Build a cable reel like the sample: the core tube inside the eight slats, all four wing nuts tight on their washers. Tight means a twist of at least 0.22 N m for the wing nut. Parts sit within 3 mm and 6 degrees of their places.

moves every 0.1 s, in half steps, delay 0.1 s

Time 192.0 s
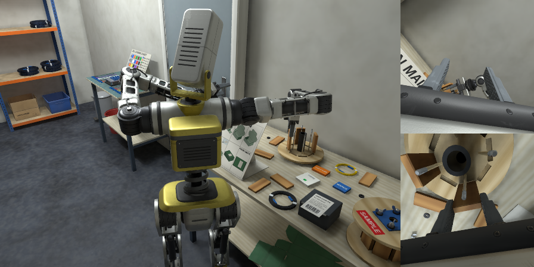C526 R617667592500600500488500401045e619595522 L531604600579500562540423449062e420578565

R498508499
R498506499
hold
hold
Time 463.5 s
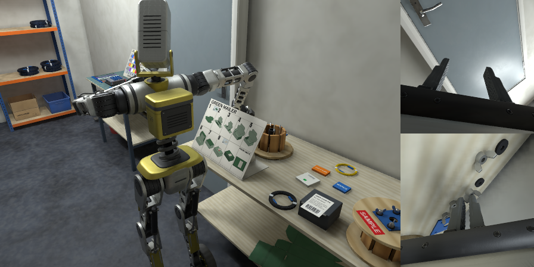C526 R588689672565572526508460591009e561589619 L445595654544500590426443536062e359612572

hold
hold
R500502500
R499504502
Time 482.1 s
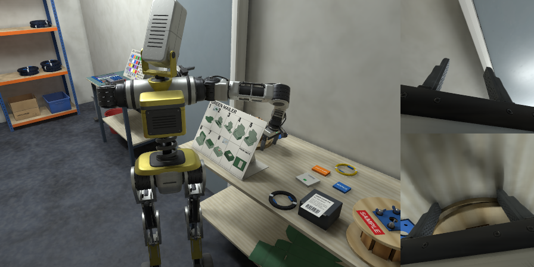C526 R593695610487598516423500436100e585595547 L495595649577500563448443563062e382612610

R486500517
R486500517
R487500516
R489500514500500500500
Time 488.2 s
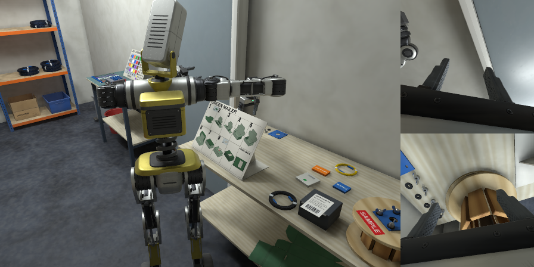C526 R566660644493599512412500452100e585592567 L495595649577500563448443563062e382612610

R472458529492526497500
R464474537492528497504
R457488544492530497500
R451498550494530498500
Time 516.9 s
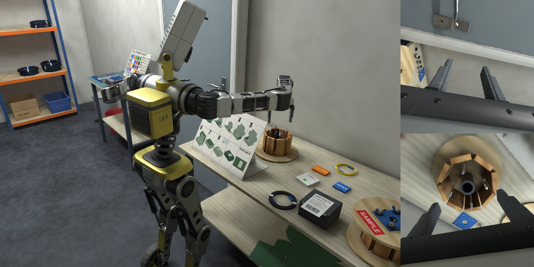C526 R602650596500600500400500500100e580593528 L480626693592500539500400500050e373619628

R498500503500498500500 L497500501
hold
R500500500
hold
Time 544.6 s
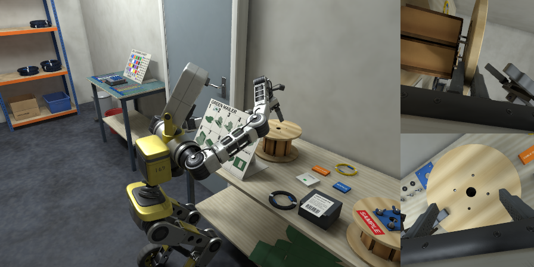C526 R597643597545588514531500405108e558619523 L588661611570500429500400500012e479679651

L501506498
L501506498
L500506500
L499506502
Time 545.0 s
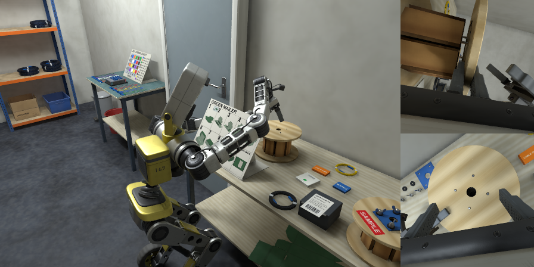C526 R597643597545588514531500405108e558619523 L588663611571499429500400500012e479679651

L499506502
L498504499
L499504497
L498504499
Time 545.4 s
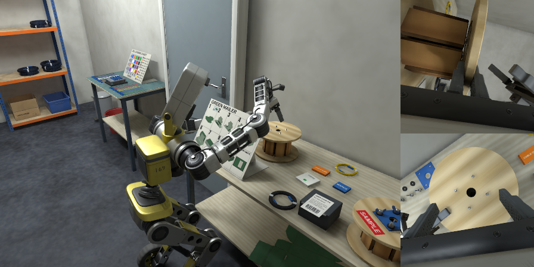C526 R597643597545588514531500405108e558619523 L588664611571499429500400500012e479680651

L500502500
L500500500
L500500500
hold
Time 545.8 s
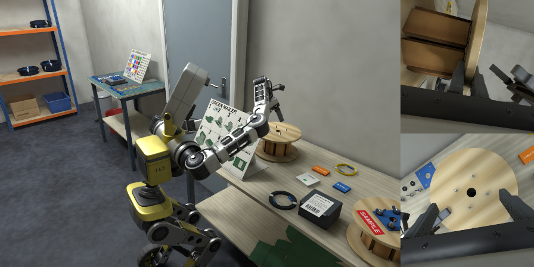C526 R597643597545588514531500405108e558619523 L588665611571499429500400500012e479681650

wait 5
L500500500
hold
L501500498
L499500497
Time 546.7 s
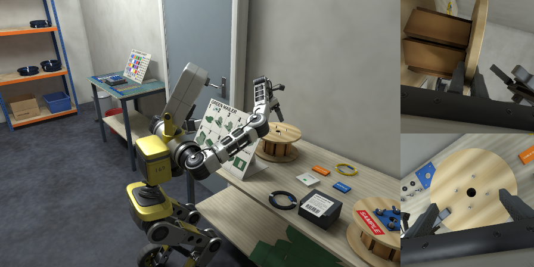C526 R597643597545588514531500405108e558619523 L588666611571500429500400500012e479681650

hold
L499502502
L500502500
hold
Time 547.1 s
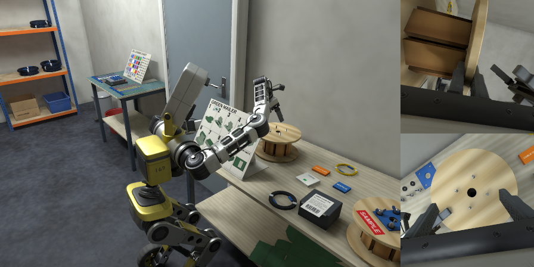C526 R597643597545588514531500405108e558619523 L588666611571500429500400500012e479681650

L500500500
hold
L500498500
hold
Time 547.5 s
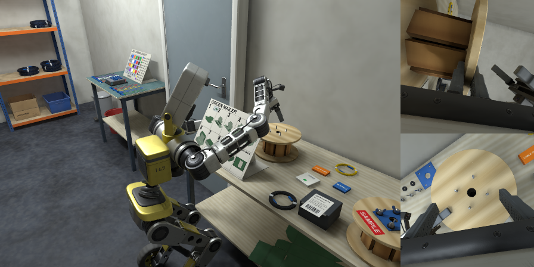C526 R597643597545588514531500405108e558619523 L588667611571500429500400500012e479682650

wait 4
L500500500
hold
L500502500
hold
hold
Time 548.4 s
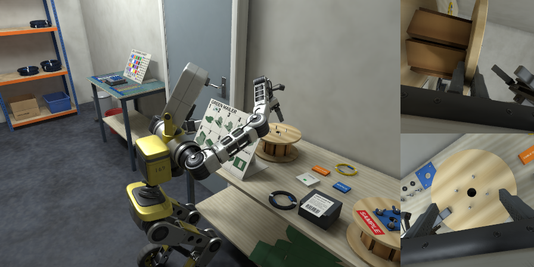C526 R597643597545588514531500405108e558619523 L588667611570499429500400500012e479682650

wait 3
L499498502
hold
L500500500
hold
L500500500
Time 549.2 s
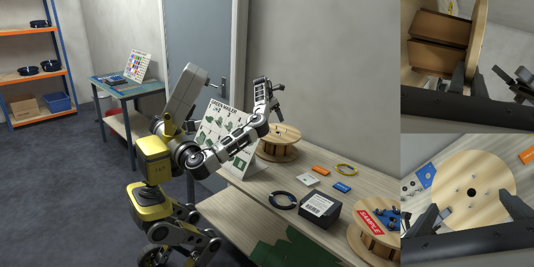C526 R597643597545588514531500405108e558619523 L588667611570499429500400500012e479682650

L500500500
hold
L500502500
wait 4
L499502502
hold
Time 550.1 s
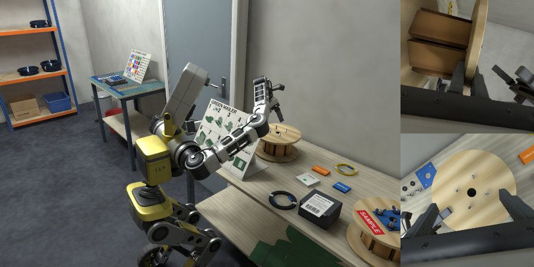C526 R597643597545588514531500405108e558619523 L588668611570499429499400501012e479682650

L500504500
hold
hold
L500506500
hold
hold
L500504500
L500502500
hold
L500500500
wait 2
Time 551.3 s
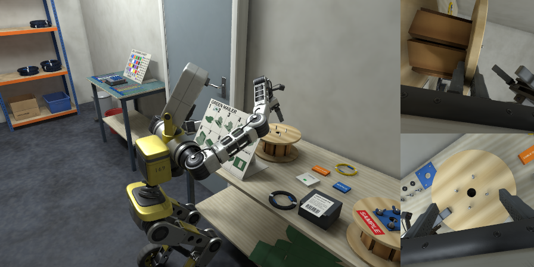C526 R597643597545588514531500405108e558619523 L588668611571499429499400501012e479682650

L500500500502500501520
hold
hold
hold
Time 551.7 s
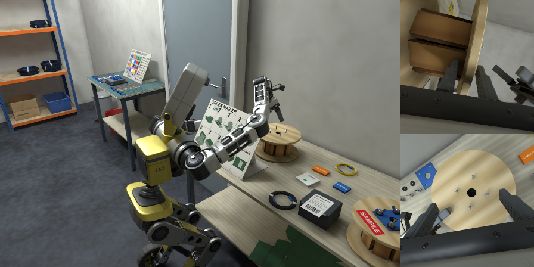C526 R597643597545588514531500405108e558619523 L588668611571500429500400500032e479682650

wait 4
L500502500
hold
hold
hold
L497500505
L492500509
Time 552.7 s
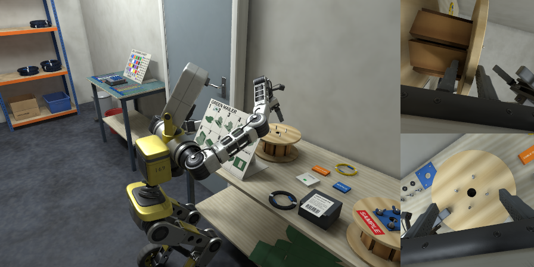C526 R597643597545588514531500405108e558619523 L588668611571500429500400500032e479682650

L483500515
L477498521
L473500528
L469500533500500500505
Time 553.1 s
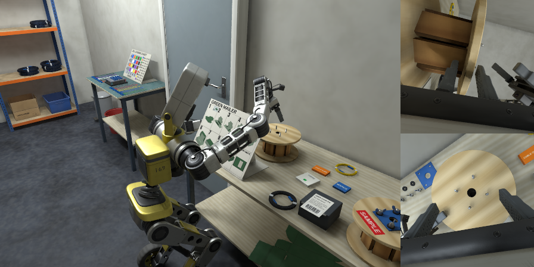C526 R597643597545588514531500405108e558619523 L585668614571500429500400500032e475682652

L466500535
L463494535
L465492532
L470490528500500500503
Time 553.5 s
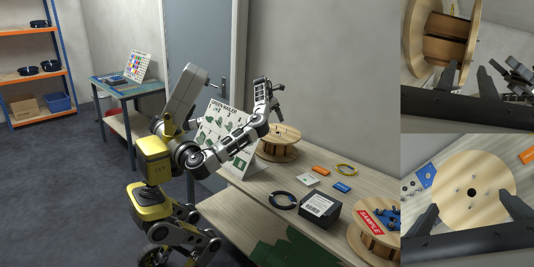C526 R597643597545588514531500405108e558619523 L578667621571500429500400500037e468682655

L478490524
L485494516
L493498507
L498500503
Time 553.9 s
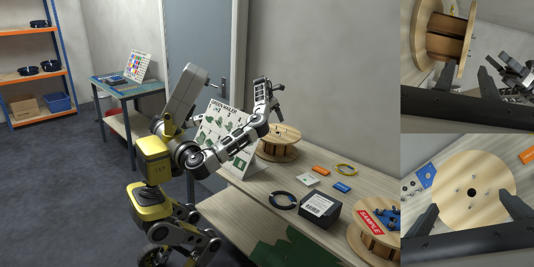C526 R597643597545588514531500405108e558619523 L573666626571500429500400500040e464681657

hold
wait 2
L500498500
L500494500
Re504494498 L500490500e502488501
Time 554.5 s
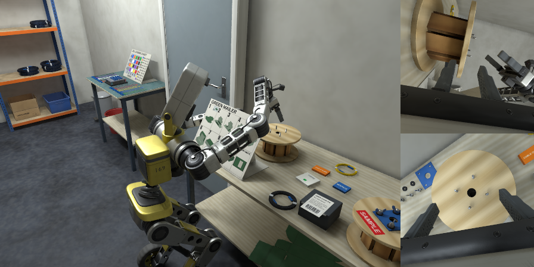C526 R597643597545588514531500405108e558619523 L572665627571500429500400500040e463681657

R500502500 L500488500e500484500
Re506490494 L500484500e500482500
Re506490494 L500482500e500482500
Re508488495 L500476500e503476499
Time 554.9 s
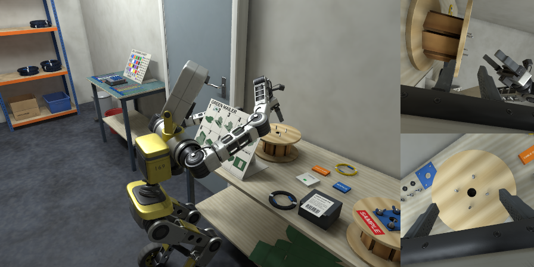C526 R597643597545588514531500405108e559617522 L572663627571500429500400500040e463678658

Re509486494 L500474500e501472498
Re509484494 L500472500e501470498
Re509484494 L500470500e500468500
Re509482494 L500466500e502466501
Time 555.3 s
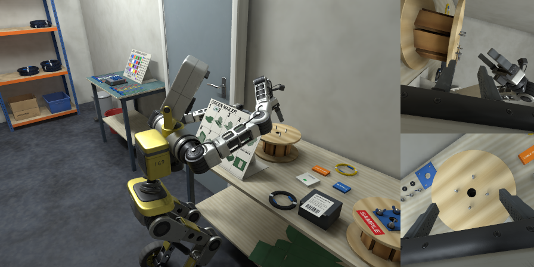C526 R597643597545588514531500405108e561614521 L572657627571500429500400500040e463673658

Re509480494 L500462500e500462500
Re509478494 L500460500e500460500
Re509478494 L500460500e500458500
Re509478494 L500458500e500458500
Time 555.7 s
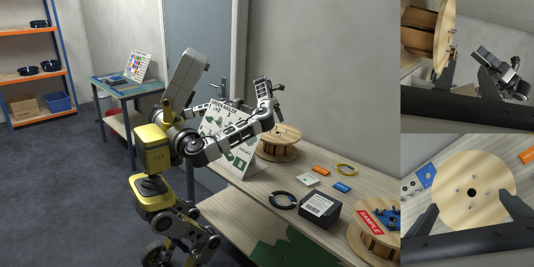C526 R597643597545588514531500405108e563610519 L572649627571500429500400500040e463665658

Re509478494 L500456500e502456501
Re508478495 L500456500e502458501
Re507478497 L500454500e502458501
Re507480497 L500452500e502458501
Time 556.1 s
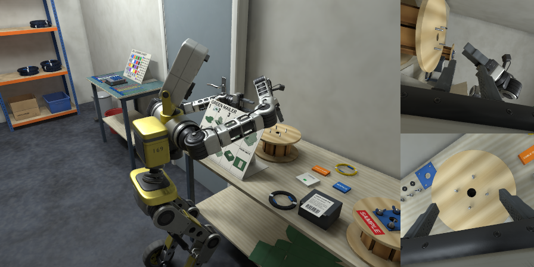C526 R597643597545588514531500405108e565605518 L572640627571500429500400500040e463656658

R500500500e507480497 L500454500e502458501
Re507478497 L500460500e500460500
Re505476496 L500460500e500458500
Re504478498 L500458500e500458500
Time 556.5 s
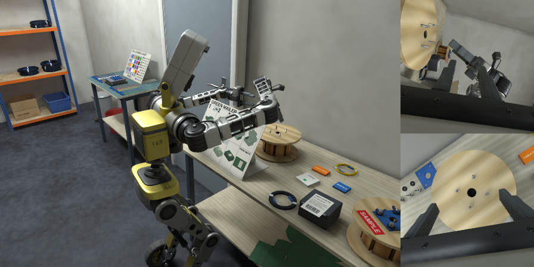C526 R597643597545588514531500405108e566601517 L572630627571500429500400500040e464647658

Re504480498 L500460500e500458500
Re504478498 L500460500e500458500
Re503478499 L500460500e501458498
Re503476499 L500460500e501458498
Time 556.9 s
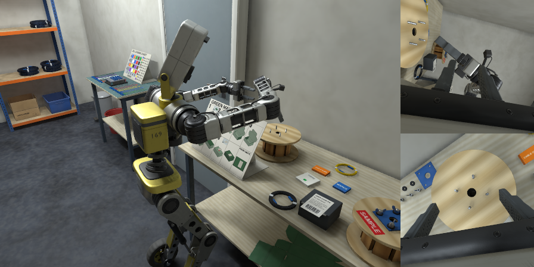C526 R597643597545588514531500405108e567596517 L572621627571500429500400500040e464637658

Re503476499 L500462500e501458498
Re502476501 L500464500e501460498
R500500500e502478501 L500466500e501462498
Re502482501 L500468500e500466500
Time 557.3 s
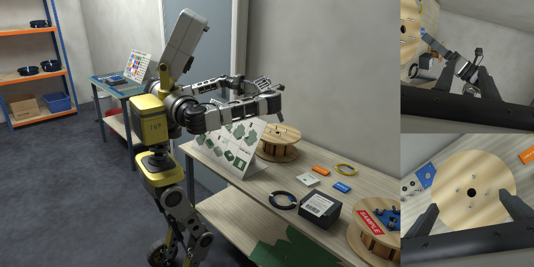C526 R597643597545588514531500405108e568591517 L572613627571500429500400500040e463629658

Re502486501 L500472500e500472500
Re500488500 L500476500e500476500
R500498500e500488500 L500478500e500478500
Re500490500 L500482500e500482500
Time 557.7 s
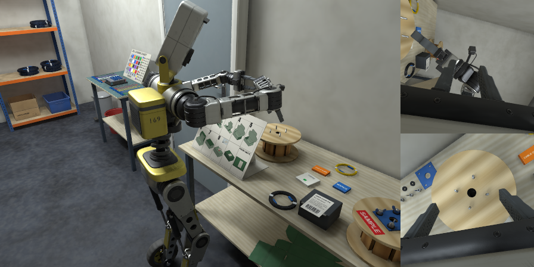C526 R597643597545588514531500405108e568587517 L572607627571500429500400500040e463622657

L500484500e500486500
L500488500e502490501
L500492500e502492501
L500496500
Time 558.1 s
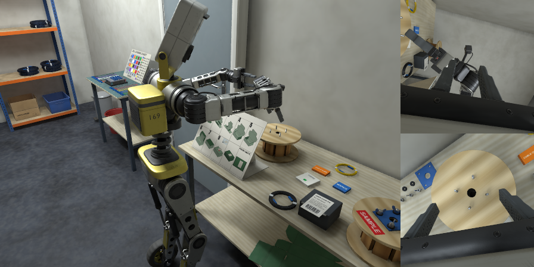C526 R597643597545588514531500405108e568586517 L572604627571500429500400500040e463619658

hold
hold
L494500506500498500500
L485500512500496500505
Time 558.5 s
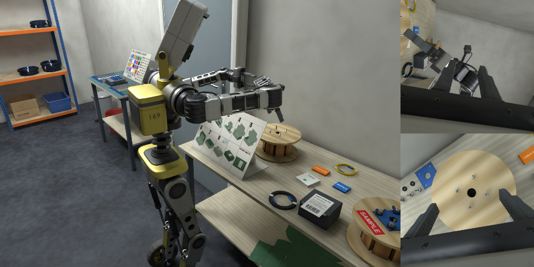C526 R597643597545588514531500405108e568586517 L572603627571500430500400500040e463619658

L471502522500492500500
L459504531500490500500
L451504540500486500500
L445504545500484500500
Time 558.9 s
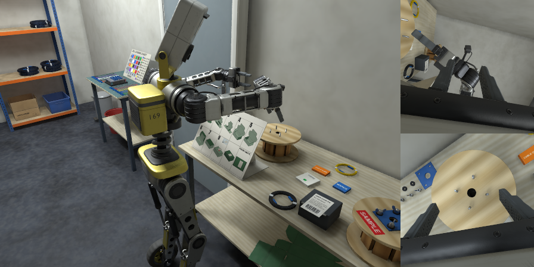C526 R597643597545588514531500405108e568586517 L565604632575500434500400500045e456619660

L441504547500484500500
L438504548500484500505
L438506548500484500500
L440506549498484499500
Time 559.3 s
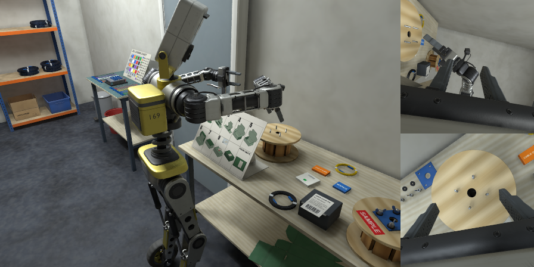C526 R597643597545588514531500405108e568586517 L553605642583500444500400500050e439617662

L440506549498484499500
L439506546500482500500
L441506543500480500500
L445508541500480500500
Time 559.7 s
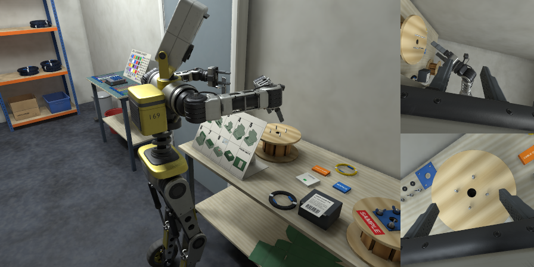C526 R597643597545588514531500405108e568586517 L539606653590500456500400500050e422612661

L452510533500482500500e443456489
L463510524499484502500e454468487
L468510520499484502500e463496481
L464510522500484500500e461520472
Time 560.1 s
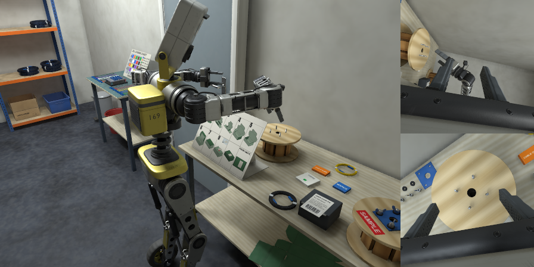C526 R597643597545588514531500405108e568586517 L530608659595500468501400500050e409603658

L452514531500478500500e451536459
L441514540500472500500e442538446
L433514545500468500500e441530440
L432514542501468498500e444522443
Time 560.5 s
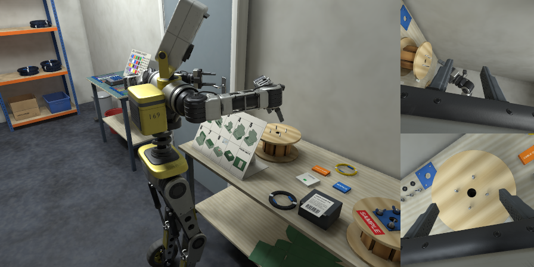C526 R597643597545588514531500405108e568585517 L519611667599500486501400500050e399609650

L439512539500472500500e453516448
L449510534500476500500e464512456
L464508522500482500500
L478508512500488500500
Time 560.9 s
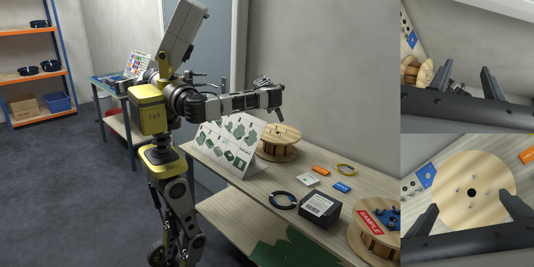C526 R597643597545588514531500405108e568586517 L507613674600500506500400500050e389613639

L491504506
hold
hold
hold
hold
